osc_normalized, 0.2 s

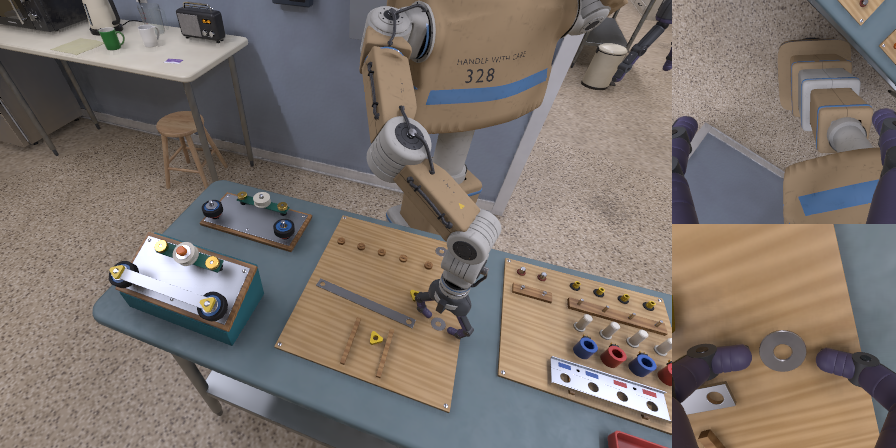R 444 -302 887, 0 0 -100, 91 42 0, 43, tips 0 -30 130, 0 29 131. L 282 201 1341, 0 0 -100, 0 -100 0, 126, tips 0 75 146, 0 -74 147. Base. Camera 753 -684 1653, -65 26 -71, 37 93 0

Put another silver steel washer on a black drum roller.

[-0.001, 0.003, -0.011, 0.000, 0.000, 0.000, 0.31, 0.000, 0.000, 0.000, 0.000, 0.006, 0.002, 0.000, 0.000, 0.000, 0.000, 0.000, 0.000, -1.00, 0.000, 0.000, 0.000, 0.000, 0.000, 0.000, 0.000, 0.000, 0.000]
